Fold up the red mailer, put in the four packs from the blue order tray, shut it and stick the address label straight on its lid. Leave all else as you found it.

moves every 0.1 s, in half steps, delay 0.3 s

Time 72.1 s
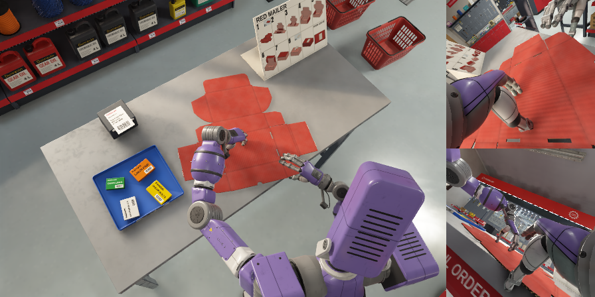C564 R584801375429557540450418529096t515487623i521606624m504606625r487607622e659817287 L531806400500600500418500443067t516494625i521413626m504411625r488410622e502769317

R498488502 L498512500t500499500i500499500
R499490504t500502501 Lt500501500i500498500m500499500
R495490503t499503501
R493490504 L500512498t499502500i500497500
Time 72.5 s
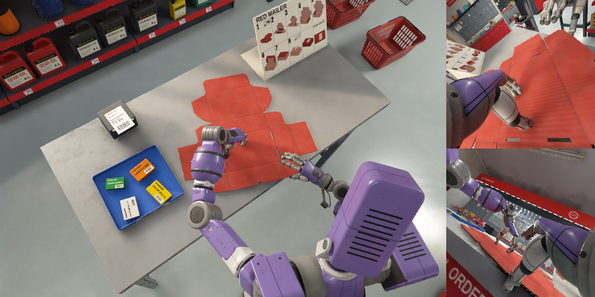C564 R584799375429557540450418529096t515486622i521606624m504606625r487607622e659817288 L531806400500600500418500442062t516491625i521415625m504412625r488410622e502769317

R491490504t499504501
R489492504t499506502 Lt499503500
R486494503t500507502
R486494503t500508503
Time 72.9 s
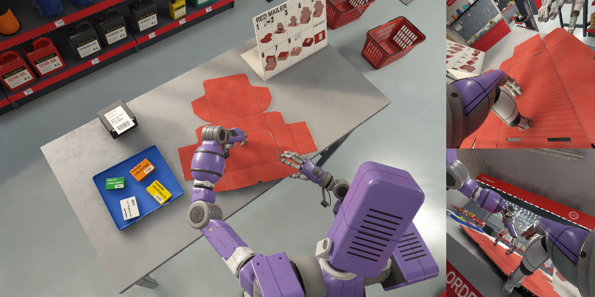C564 R583797375429558541450418529096t515484622i521606624m504606625r487607622e658817289 L531806400500600500418500442063t516491625i521415626m504412625r488410622e502769317

R487494505t500509503 Li500498500
R487492505t500510503
R488492502t500511503e500500508
R488492502t500511503 Lt500502500
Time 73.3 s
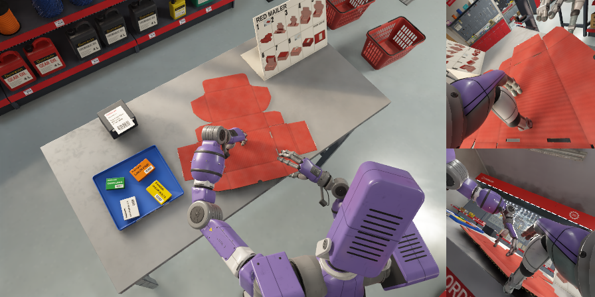C564 R581795375429558540450418529096t515484621i521606624m504606625r487607622e657817290 L531806400500600500418500442065t515493625i521413626m504412625r488410622e502769317

R486494503e506498511
R486494503t500510503
R486494503e506498511 Lt501498500i501500500
R486492503t501510503 Lt501497500
